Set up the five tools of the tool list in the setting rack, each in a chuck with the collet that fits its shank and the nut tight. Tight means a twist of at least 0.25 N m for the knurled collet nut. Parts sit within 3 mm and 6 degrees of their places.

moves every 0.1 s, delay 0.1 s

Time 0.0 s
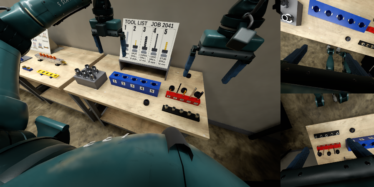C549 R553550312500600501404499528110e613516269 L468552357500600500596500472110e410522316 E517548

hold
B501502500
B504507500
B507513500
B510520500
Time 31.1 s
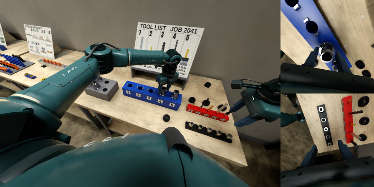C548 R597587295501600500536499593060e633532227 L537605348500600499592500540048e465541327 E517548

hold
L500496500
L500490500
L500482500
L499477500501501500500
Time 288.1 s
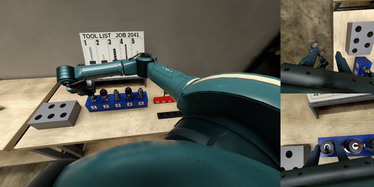C546 R428598348488587548597500526041e507551338 L375573274500600500517500599050e375536201 E460546

R500501499
hold
hold
R500502499
R500503499
R500500500500500500500
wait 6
R500501500
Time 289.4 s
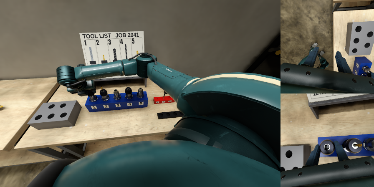C546 R428598348487587548597500525041e507551338 L375573274500600500517500599050e375536201 E460546

hold
R500502500
hold
R500503500
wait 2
R499503500
hold
R501502501
hold
R500503500
R501503499
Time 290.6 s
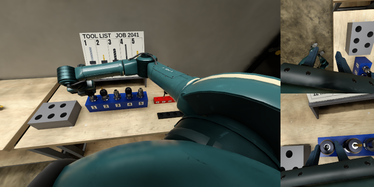C546 R428598348487587548597500526041e507551338 L375573274500600500517500599050e375536201 E460546

hold
R500503499
R499503499
R499503499499500499500
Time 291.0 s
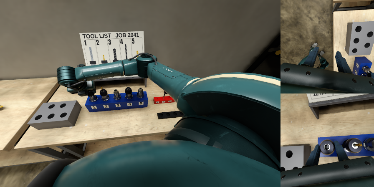C546 R428598348487586549597500525041e507551338 L375573274500600500517500599050e375536201 E460546

hold
R498502499
R497502500
R499502501
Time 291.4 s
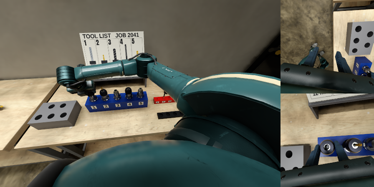C546 R427598348488587548597500525041e506551338 L375573274500600500517500599050e375536201 E460546

R500503502
R501503503
R502502503
R503503503
R504503502
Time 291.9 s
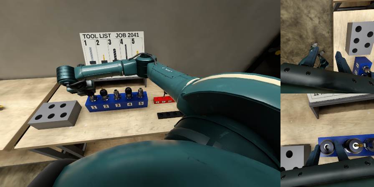C546 R428598348487587548597500526041e507551338 L375573274500600500517500599050e375536202 E460546

R504503502
R505503501
R505503500
R505503500
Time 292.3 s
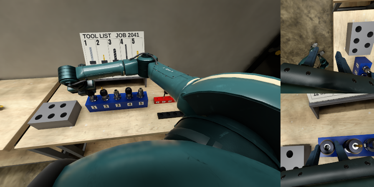C546 R428598348486587548597501526041e508551339 L375573274500600500517500599050e375536202 E460546

hold
R501503500
R500503500
hold
hold
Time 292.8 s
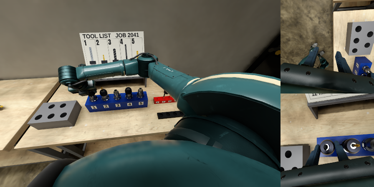C546 R429598348487587548597500525041e508551339 L375573274500600500517500599050e375536202 E460546

R499502500
R499502499
hold
R499502498500499500500
R498503498
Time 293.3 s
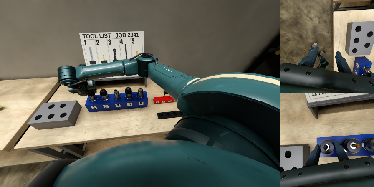C546 R429598348488587548597500525041e507551339 L375573274500600500517500599050e375536201 E460546

R497502498
R497502499
R497502500
R498503501
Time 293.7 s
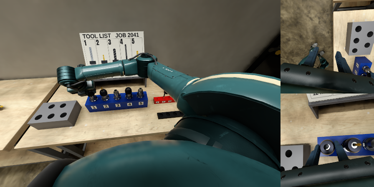C546 R428598347487587548597500526041e507551338 L375573274500600500517500599050e375536201 E460546

R499502502
R499502503
R500502504
R501503504
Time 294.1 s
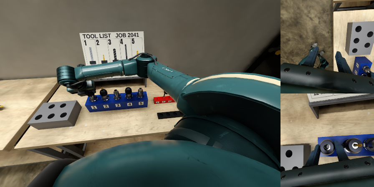C546 R428598348487587548597500526041e507551338 L375573274500600500517500599050e375536202 E460546

hold
R502502503
R503502504
R504503504
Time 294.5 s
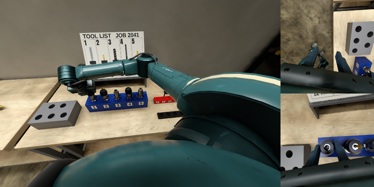C546 R428598348487587548596500526041e507551339 L375573274500600500517500599050e375536202 E460546

R504503503
R503502501
hold
R502503499
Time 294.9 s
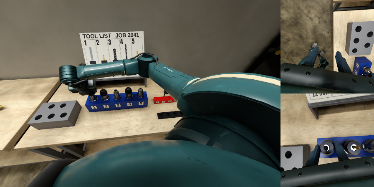C546 R429598349487587548597500526041e508551339 L375573274500600500517500599050e375536202 E460546

R502503498
R502503497
R501503497
R499503497
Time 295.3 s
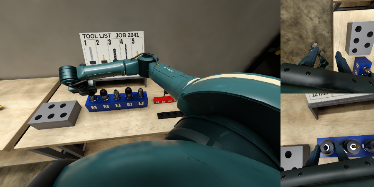C546 R429598348487586549597500526041e508551339 L375573274500600500517500599050e375536201 E460546

R499503497
R499502497
R498502498
R498502499
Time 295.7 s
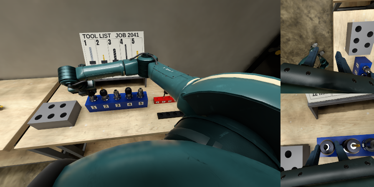C546 R429598348487587548597500526041e507551338 L375573274500600500517500599050e375536201 E460546

R498502500500502500500
hold
R499502501500499500500
R499502502499496500500
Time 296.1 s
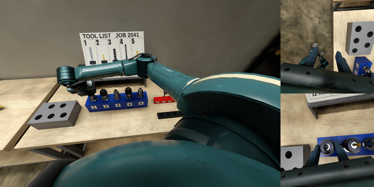C546 R428598348488587549597500525041e507551338 L375573274500600500517500599050e375536201 E460546

hold
R500503501500501500500
R501502501500503500500
R501502501500503499500
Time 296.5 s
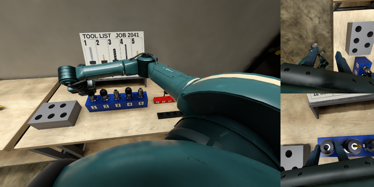C546 R428598348487587548597500525041e507551339 L375573274500600500517500599050e375536202 E460546

R501503501500501499500
R501503501500498500500
R502502501500496500500
R502502500500499499500
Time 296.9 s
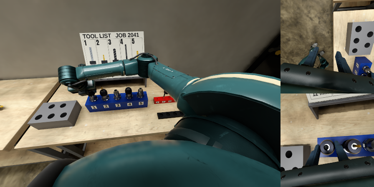C546 R429598348486587548596500527041e508551339 L375573274500600500517500599050e375536202 E460546

R501503500500503499500
R500503499500504499500
R499502499500501499500
R499502500499498500500
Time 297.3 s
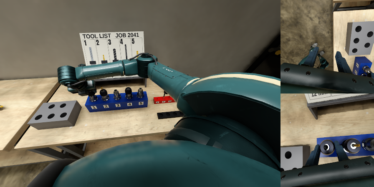C546 R429598348488587549597499524041e507551338 L375573274500600500517500599050e375536202 E460546

R498503499499496500500
R497502499500498500500
R497502499500501500500
R499503500500503500500
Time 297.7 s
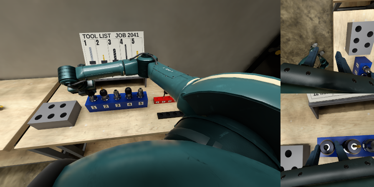C546 R428598348487587548597500526041e507551338 L375573274500600500517500599050e375536201 E460546

hold
R499502501500499500500
R500502501500497500500
R501502502
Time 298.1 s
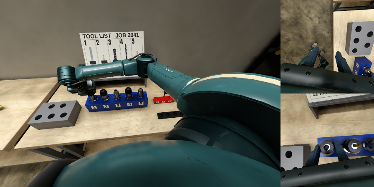C546 R428598348487587548596500527041e507551339 L375573274500600500517500599050e375536202 E460546

R502502502500501499500
R502502501500503499500
R502503501500503499500
R502503500500500500500
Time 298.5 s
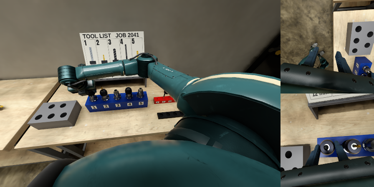C546 R429598348488587548597500525041e507551338 L375573274500600500517500599050e375536202 E460546

R502503500500497500500
R502502499500497499500
R501503499500500499500
R500503499500503499500
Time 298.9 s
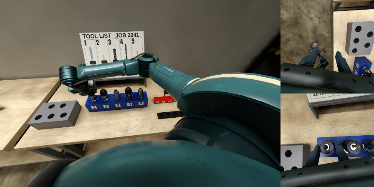C546 R429598348486586548596500527041e508551339 L375573274500600500517500599050e375536201 E460546

R499502498499503499500
R498503499
R497503499500497500500
R496502499500496500500
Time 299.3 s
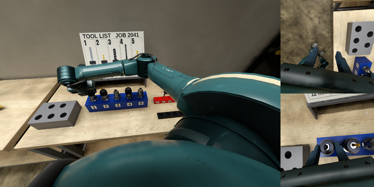C546 R428598348488587548597500526041e507551338 L375573274500600500517500599050e375536201 E460546

hold
R498502501499502500500
R499502502500504500500
R500502502500502500500
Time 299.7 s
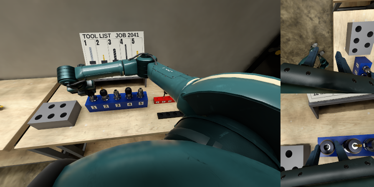C546 R428598348488587548597500524041e506551338 L375573274500600500517500599050e375536201 E460546

R501502502500498500500
R502502503500496500500
R502502503
R502502503500502499500
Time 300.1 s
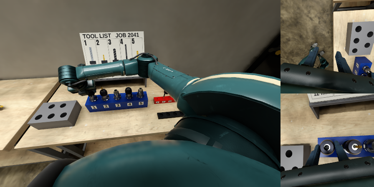C546 R428598348486587548596500528041e508551339 L375573274500600500517500599050e375536201 E460546

R503503503500504499500
R504503502
R503503501500500499500
R502502500500497499500
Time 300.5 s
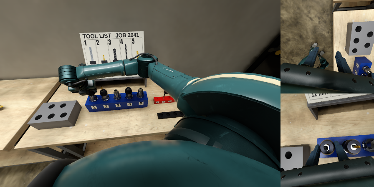C546 R429598349487587548597500525041e508551339 L375573274500600500517500599050e375536202 E460546

hold
R502503498500500499500
R502503498500503499500
R501503497500503499500
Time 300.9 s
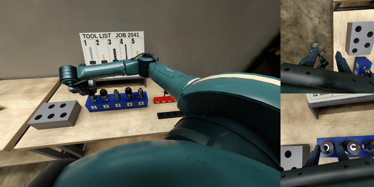C546 R429598348487586549597500526041e508551339 L375573274500600500517500599050e375536201 E460546

R501503497499501499500
R500502497499497499500
R500502497
R499503497
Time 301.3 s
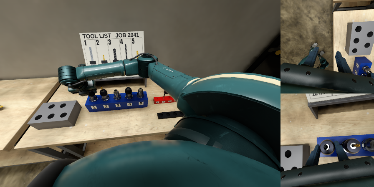C546 R429598348487587548596500527041e508551339 L375573274500600500517500599050e375536201 E460546

R499502498500502500500
R498502498500503500500
R498502499
R497503500499498500500
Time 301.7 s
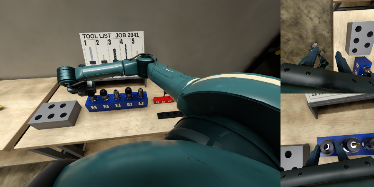C546 R428598347488587549597499524041e507551338 L375573274500600500517500599050e375536201 E460546

R497502501499496500500
R498502502
R500502503500502500500
R501502504500504500500
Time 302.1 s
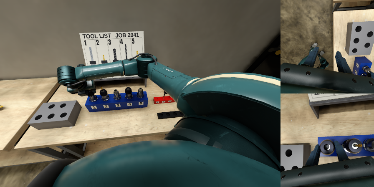C546 R428598348487587548596500526041e507551338 L375573274500600500517500599050e375536201 E460546

hold
R502502502500499500500
R503503501500496500500
hold
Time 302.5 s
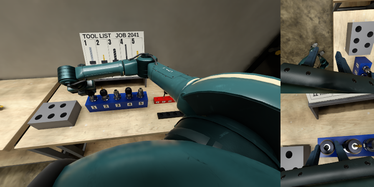C546 R428598348486587548596500527041e508551339 L375573274500600500517500599050e375536201 E460546

R501502500500501499500
R501502500500504499500
R501503500
R501503500500500499500
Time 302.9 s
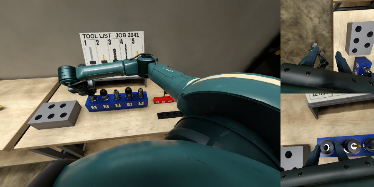C546 R429598348488587549597500524041e507551338 L375573274500600500517500599050e375536201 E460546

R500502500500497499500
R500502499
hold
R500503499499502500500
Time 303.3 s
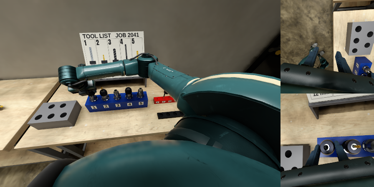C546 R428598348487587548596500527041e508551339 L375573274500600500517500599050e375536201 E460546

R500502499499503500500
R500502498500501499500
R499502498500498499500
R499503499499496500500
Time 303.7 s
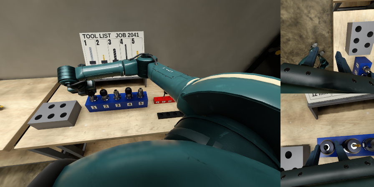C546 R428598348488587549597500526041e507551338 L375573274500600500517500599050e375536201 E460546

R499503499499498500500
R500502499500502499500
R500502500500504499500
R499502501
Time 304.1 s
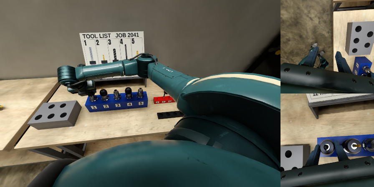C546 R428598348488587549597499524041e507551338 L375573274500600500517500599050e375536201 E460546

R499502501499498500500
R500502501500496500500
R501502502
R501502501500501500500
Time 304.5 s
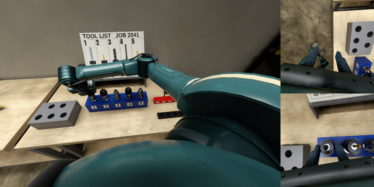C546 R428598348486587548596500527041e508551339 L375573274500600500517500599050e375536201 E460546

R502502501500504500500
hold
R501503500500499499500
R501503500500497499500
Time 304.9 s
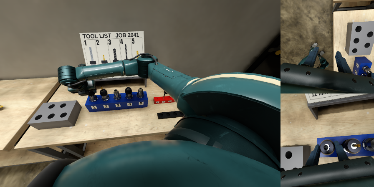C546 R429598348488587548597500524041e507552338 L375573274500600500517500599050e375536201 E460546

R501503499500497499500
R501502499500500499500
R500502499499503499500
R500503498499503499500
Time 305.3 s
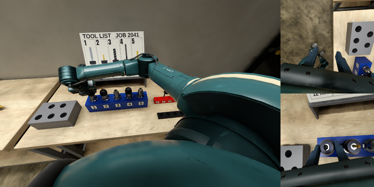C546 R429598348488587548597500525041e507551338 L375573274500600500517500599050e375536201 E460546

R499502499500500500500
R498502499500497500500
R498502499500497500500
R498503500
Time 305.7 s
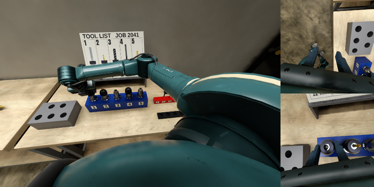C546 R428598348487586548596500527041e507551338 L375573274500600500517500599050e375536201 E460546

R498502501499502500500
R499502502499504500500
R500502501
hold
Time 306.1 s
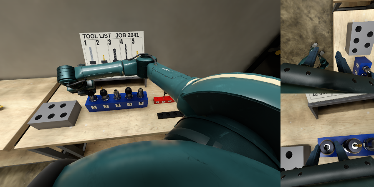C546 R428598348488587548597500524041e507552338 L375573274500600500517500599050e375536201 E460546

R501502501500500499500
hold
R500500500500500500500
hold
R500501500500498500500
R500501501500498499500
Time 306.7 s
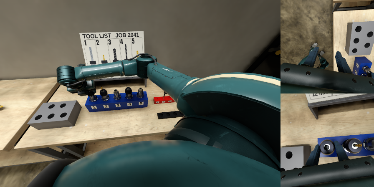C546 R428598348488587548597500524041e507551338 L375573274500600500517500599050e375536201 E460546

R501500501
R500500500
R500499500
R499499500
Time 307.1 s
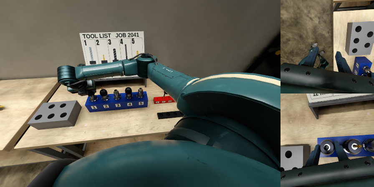C546 R428598348488587548597499526041e507551338 L375573274500600500517500599050e375536201 E460546

hold
R499499499
hold
R499500500
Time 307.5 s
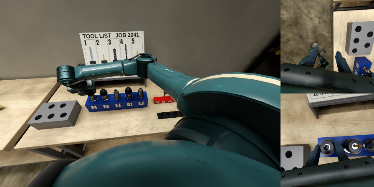C546 R428598348488587548597499526041e507551338 L375573274500600500517500599050e375536201 E460546

hold
R500500500
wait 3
R499500500
hold
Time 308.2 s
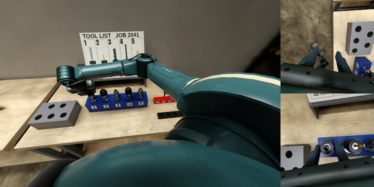C546 R428598348488587548597499526041e506551338 L375573274500600500517500599050e375536201 E460546

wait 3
R500500499
hold
R500501499
hold
R500501499
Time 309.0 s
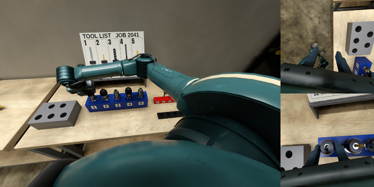C546 R427599348488587548597499526041e506552338 L375573274500600500517500599050e375536201 E460546

R500501500
hold
R500501500
R500501499
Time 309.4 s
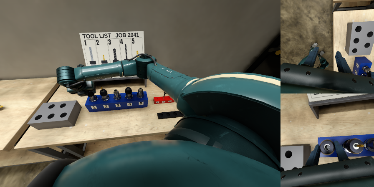C546 R427599348488587548597499526041e506552338 L375573274500600500517500599050e375536201 E460546

R501501499
R500501499
hold
hold
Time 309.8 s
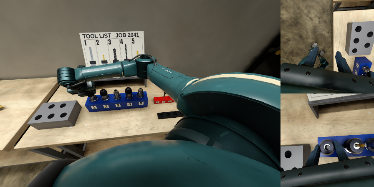C546 R427600348488587548597499526041e506552338 L375573274500600500517500599050e375536201 E460546

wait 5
R500500500500500500514
R500500500500500500511
hold
hold
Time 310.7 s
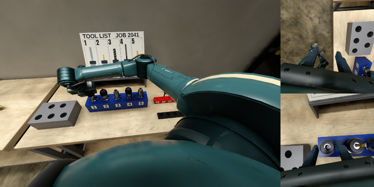C546 R427600348488587548597499526052e506552338 L375573274500600500517500599050e375536201 E460546

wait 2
R500500500498499499500
R500500499496498499500
R500500499494496498500
R500501500492494496500
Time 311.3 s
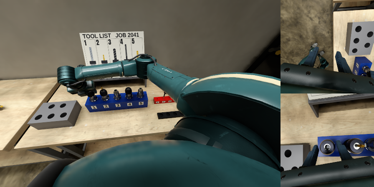C546 R427600348488589544596499528052e507552338 L375573274500600500517500599050e375536201 E460546

R500501500490492495500
R499501499488491495500
R500502499487491494500
R500501499487491494500
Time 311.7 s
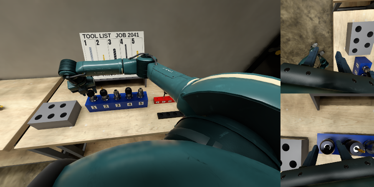C546 R427600348490595528592498539052e506551338 L375573274500600500517500599050e375536201 E460546

R500501499488491494500
R500501498488491494500
R500501498489492495500
R501501499491494496500
